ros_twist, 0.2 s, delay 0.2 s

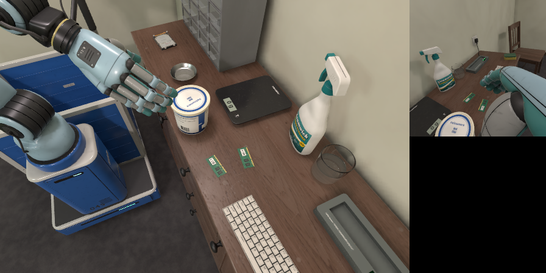R 482 395 1034, -14 64 -75, 97 23 1, 114, tips 18 -23 141, 25 135 142, 5 136 143, -15 136 138, -33 134 115. Camera 910 346 1385, -53 21 -82, 39 92 -2

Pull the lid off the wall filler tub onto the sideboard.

twist: {linear: {x: -0.005, y: 0.073, z: -0.040}, angular: {x: -0.53, y: -0.03, z: -0.38}}
gripper: {position: 0.114}
thumb: {thumb_x: 0.000, thumb_y: 0.000, thumb_z: 0.000}
index: {index_x: 0.000, index_y: 0.000, index_z: 0.000}
middle: {middle_x: 0.000, middle_y: 0.000, middle_z: 0.000}
ring: {ring_x: 0.000, ring_y: 0.000, ring_z: 0.000}
little: {little_x: 0.000, little_y: 0.000, little_z: 0.000}
